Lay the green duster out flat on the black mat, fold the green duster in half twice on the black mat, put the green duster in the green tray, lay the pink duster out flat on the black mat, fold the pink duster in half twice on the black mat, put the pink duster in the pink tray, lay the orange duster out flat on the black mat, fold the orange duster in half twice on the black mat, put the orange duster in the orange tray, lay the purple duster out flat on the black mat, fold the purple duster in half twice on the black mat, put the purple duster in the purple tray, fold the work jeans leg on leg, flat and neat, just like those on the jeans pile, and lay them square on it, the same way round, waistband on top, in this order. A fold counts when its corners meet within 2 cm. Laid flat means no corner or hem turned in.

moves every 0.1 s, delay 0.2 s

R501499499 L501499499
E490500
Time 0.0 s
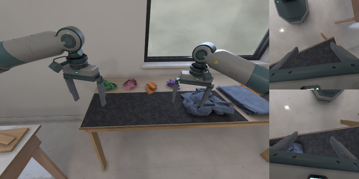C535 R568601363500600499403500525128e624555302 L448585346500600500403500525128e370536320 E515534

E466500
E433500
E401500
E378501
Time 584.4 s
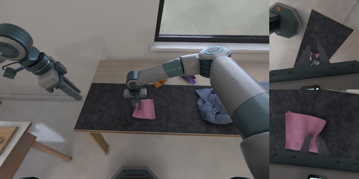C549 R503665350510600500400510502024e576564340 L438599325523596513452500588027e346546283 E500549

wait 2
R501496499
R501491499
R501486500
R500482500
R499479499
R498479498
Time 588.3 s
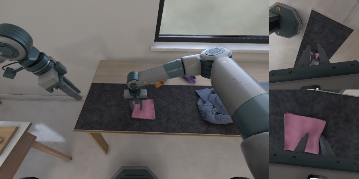C549 R503665349507600499400507502042e577564339 L438599325523596513452500588027e346546283 E500549

hold
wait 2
R501500499500501500505
hold
hold
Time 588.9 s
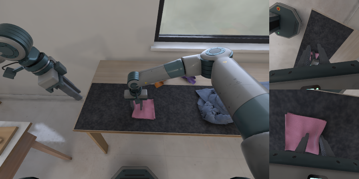C549 R504665349508600499400508502046e578564339 L438599325523596513452500588027e346546283 E500549

R500500499500500500497
hold
R501500499
R502500499500500500490
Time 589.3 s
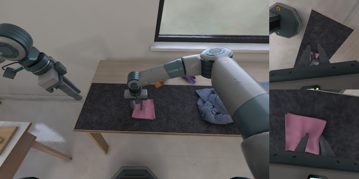C549 R503665349507600499400507503043e577564339 L438599325523596513452500588027e346546283 E500549

R505501499
R507501499500500500497
hold
hold
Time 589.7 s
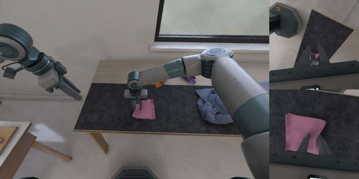C549 R504665349508600499400508503031e578564339 L438599325523596513452500588027e346546283 E500549

hold
hold
R506501500500500500489
R508501500e504497500
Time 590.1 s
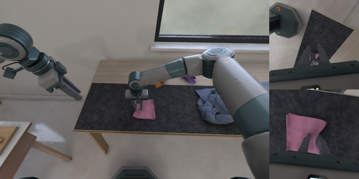C549 R505665349507600499400508503030e579564339 L438599325523596513452500588027e346546283 E500549

R508501500
hold
hold
hold
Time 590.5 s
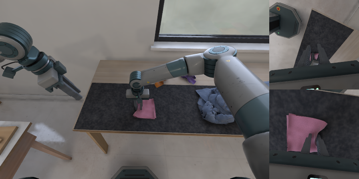C549 R506664349507600499400507503020e580562339 L438598325523596513452500588027e347546283 E500549

hold
R503500499500500500490
R503500499500500500490
R502500498500500500495
R502500498500500500495
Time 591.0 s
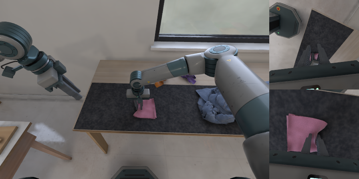C549 R507664349508600499400508503010e580562339 L438598325523596513452500588027e346546283 E500549

hold
hold
hold
R501495499500500501500
R500490500500500502500
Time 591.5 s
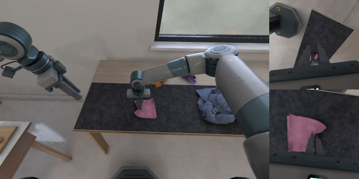C549 R507664349507600499400508503004e581562339 L438598325523596513452500588027e346546283 E500549

R499482500500500503500
R499476500500500504500
R501473500
R504472499501500503500
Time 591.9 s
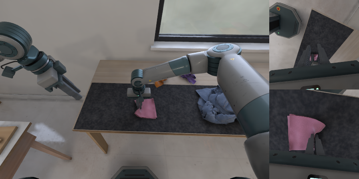C549 R507660349505600499400505503004e583560338 L438598325523596513452500588027e346546282 E500549

R508473499
R510474499500500502500
R511474499500500502500
R512474499
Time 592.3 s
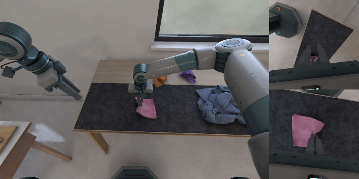C549 R508651349502600500400502503004e587555338 L438598325523596513452500588027e346546282 E500549

R512475498
R513476498500500501500
R512480498
R510485498
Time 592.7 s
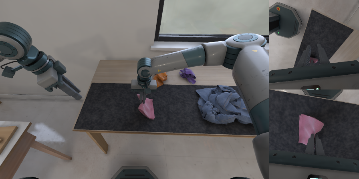C549 R512643349501600500400501503004e593550336 L438598325523596513452500588027e346546282 E500549

R507490499
hold
hold
hold
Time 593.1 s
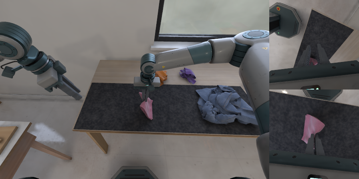C549 R514640349500600500400500503004e595548335 L437598325523596513452500588027e346546282 E500549

hold
hold
hold
hold
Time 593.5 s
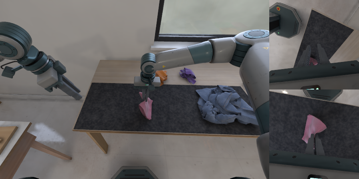C549 R514640349501600500400501503004e596547335 L438598325523596513452500588027e346546282 E500549

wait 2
R502492499
R504484499
R508473498
R511466496e512478494
R516462494
R519461493
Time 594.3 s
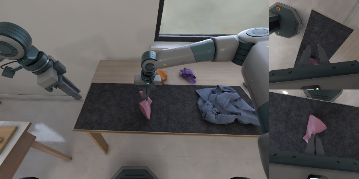C549 R515635349501600500400501503004e598543334 L438598325523596513452500588027e346546282 E500549

R522462492
R524463492
R525464492
R526464492
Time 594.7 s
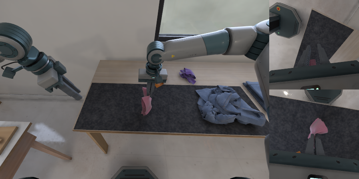C549 R521623347500600500400500503004e605536331 L438598325523596513452500588027e346546282 E500549

R527464492e524480482
R529465492
R530468491
R531470490
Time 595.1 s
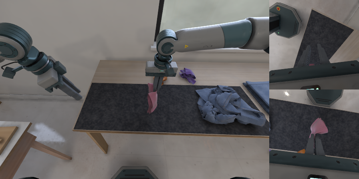C549 R529612345500600500400500503004e613530325 L437598325523596513452500588027e346546282 E500549

R531472488
R531473487
R533474488e527489476
R534476489
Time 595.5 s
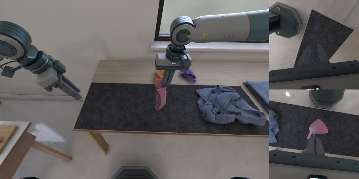C549 R538602342500600500400500503004e622525318 L437597325523596513452500588027e346546283 E500549

R535477490
R533479490
R528482492
R522487494
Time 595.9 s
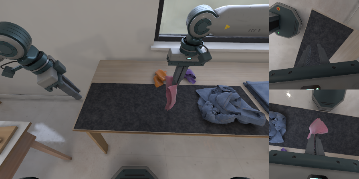C549 R549595339500600500400500503004e631523310 L437598325523596513452500588027e346546283 E500549

R514493496
hold
hold
hold
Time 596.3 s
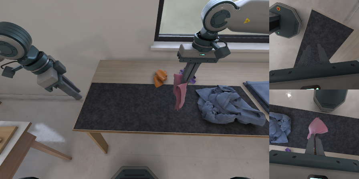C549 R555591338500600500400500503004e635523305 L437598325523596513452500588027e346546283 E500549

hold
hold
hold
hold
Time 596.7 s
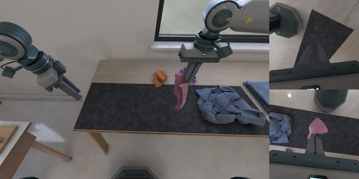C549 R556591338500600500400500503004e636523305 L437598325523597513452500588027e346546283 E500549

hold
hold
hold
hold
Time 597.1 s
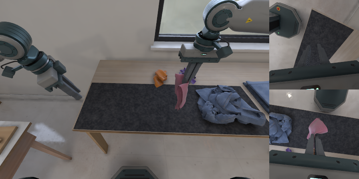C549 R556591338501600500400501503004e635523305 L437598325523597513452500588027e346546283 E500549

hold
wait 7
B500497500
B500493500
B500488500
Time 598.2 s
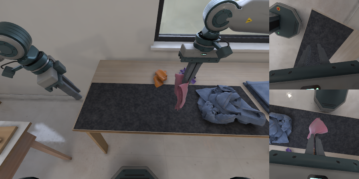C549 R556591338501600500400501503004e636523305 L437598325523596513452500588027e346546283 E500549

B500484500
B500480500
B500477500
R501499499 B499473500
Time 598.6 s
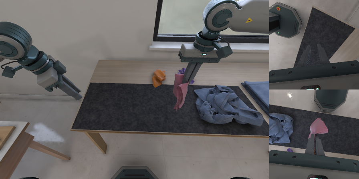C549 R556591338501600500400501503004e637523305 L438598325523596513452500588027e348546283 E500549

B499469500
B500464500
B500461500
B499457500
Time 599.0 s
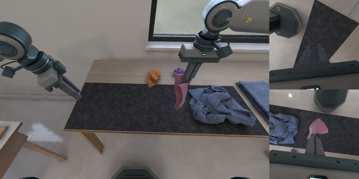C549 R556591338501600500400501503004e638523305 L438598325523596513452500588027e349546283 E500549

B499454499
B500451499
B500448500
B499445500
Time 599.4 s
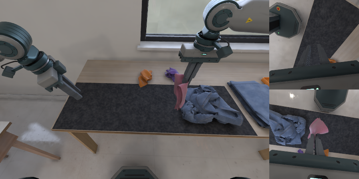C549 R556591338501600500400501503004e639523305 L438598325523596513452500588027e349546283 E500549

B499442500
B500439500
B500436500
B499434499
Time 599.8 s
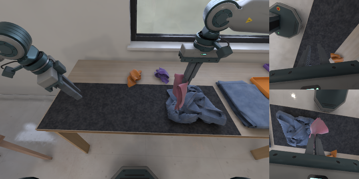C549 R556591338501600500400501503004e639523305 L438598325523596513452500588027e350546283 E500549

B499433499
B499431500
B499429500
B499428500
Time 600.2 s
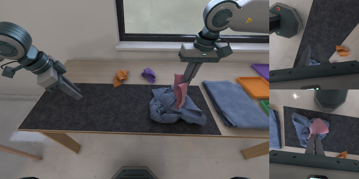C549 R556591338501600500400501503004e639523305 L437598325523596513452500588027e350546283 E500549

B499427500
B499425500
B500424499
B500424499
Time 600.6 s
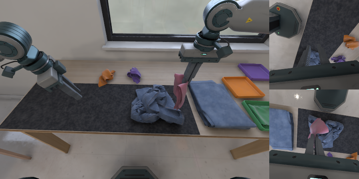C549 R556591338501600500400501503004e640523305 L437598325523596513452500588027e350546283 E500549

B499424500
B499424500
B499424500
B499425500
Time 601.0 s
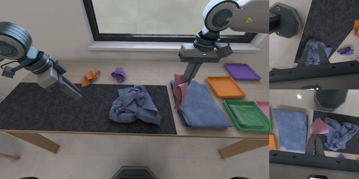C549 R556591338500600500400501503004e640523305 L437598325523597513452500588027e350546283 E500549

B499425500
B499426499
B499427499
B500429500
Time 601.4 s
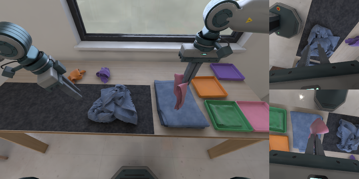C549 R556591338501600500400501503004e640523305 L437598325523596513452500588027e350546283 E500549

B500430500
B499432500
B499434500
B499436500
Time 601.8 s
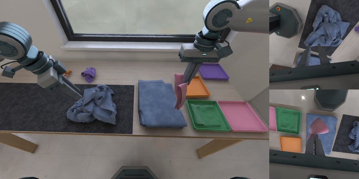C549 R556591338500600500400500503004e639523305 L437598325523597513452500588027e349546282 E500549

B499439499
B499441499
B500444500
B500447500
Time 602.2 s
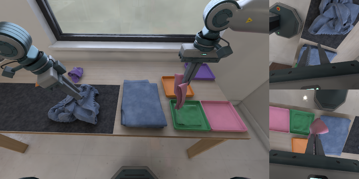C549 R556591338500600500400500503004e638523305 L437598325523597513452500588027e349546283 E500549

B500450500
B499453500
B499456500
B499460500
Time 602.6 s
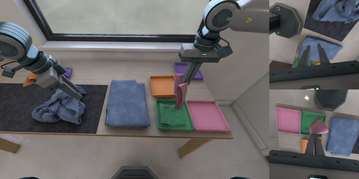C549 R556591338500600500400500503004e638523305 L437598325523597513452500588027e348546283 E500549

B500464500
B500467500
B500471500
B500475500
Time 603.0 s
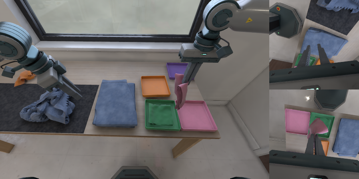C549 R556591338500600500400500503004e637523306 L437598325523597513452500588027e347546283 E500549

B500479499
B500483500
B499488500
B500492500
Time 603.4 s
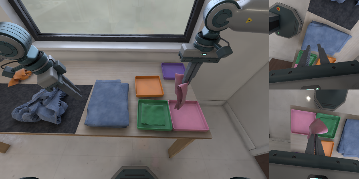C549 R556591338500600500400500503004e636523305 L437598325523597513452500588027e346546283 E500549

B500496500
hold
hold
hold
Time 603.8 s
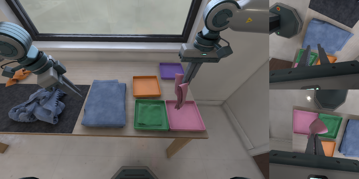C549 R556591338500600500400500503004e635523305 L437598325523597513452500588027e346546283 E500549

hold
hold
hold
hold
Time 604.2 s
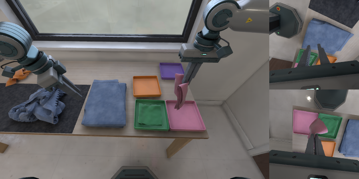C549 R556591338501600500400501503004e636523305 L437598325523596513452500588027e346546283 E500549

hold
hold
hold
hold
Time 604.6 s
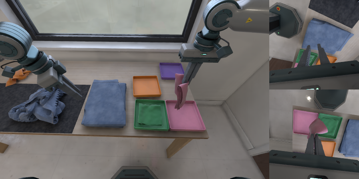C549 R556591338501600500400501503004e636523305 L437598325523597513452500588027e346546283 E500549

hold
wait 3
R510501497
R521503496
R534505495
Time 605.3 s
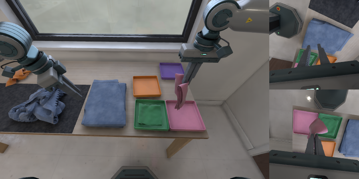C549 R556591338501600500400501503004e636523305 L437598325523596513452500588027e346546283 E500549

R543507496
R549511497
R551515498e529518466
R550518497
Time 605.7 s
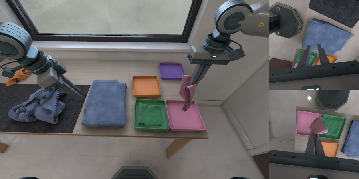C549 R568593337500600500400500503004e644528297 L437598325523596513452500588027e346546283 E500549

R549520497
R548522497
R547524497500499500500
R545527497
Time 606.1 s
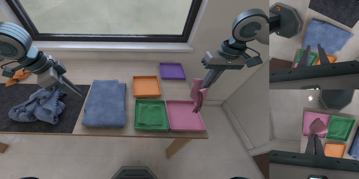C549 R584600337500600500400500503004e653534286 L437598325523596513452500588027e346546283 E500549

R544529497
R542531497
R540532497500500499500
R537535498e509513479
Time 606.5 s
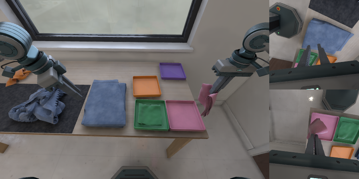C549 R597609336500600500400500502004e659541276 L437598325523596513452500588027e346546283 E500549

R533537498
R525533498
R517525498
R509516498
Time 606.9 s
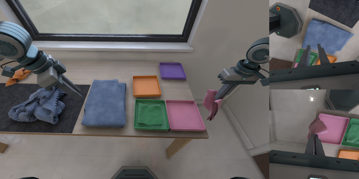C549 R608620336500600499400500502004e662545269 L437597326523597513452500588027e346545283 E500549

hold
hold
hold
hold
